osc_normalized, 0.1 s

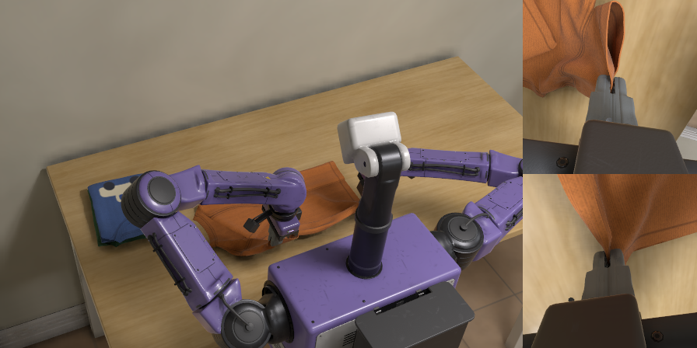R 420 -280 53, 27 0 -96, 96 0 27, 3. L 362 18 112, 17 0 -98, -98 1 -17, 3. Base. Camera -642 590 1466, 63 -33 -70, -44 -90 3

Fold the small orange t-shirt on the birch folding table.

[0.021, 0.001, 0.011, -0.005, 0.075, 0.000, 0.99, 0.037, 0.001, 0.027, 0.001, 0.021, -0.001, 0.99, 0.000, 0.000, 0.000]
